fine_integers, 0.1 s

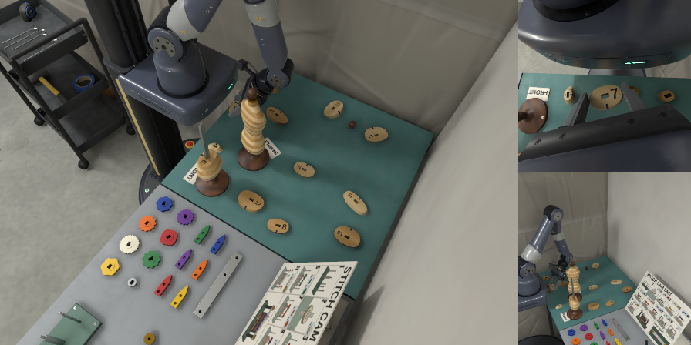R 227 44 91, -58 -21 -79, -34 94 0, 61. Base. Camera 727 -592 986, -28 44 -85, 84 55 1
22721,4418,9145,4317,-24454,1460,6072,0,0,0

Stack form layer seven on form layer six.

23161,5346,10630,3281,-24896,1055,5788,7,5,-2
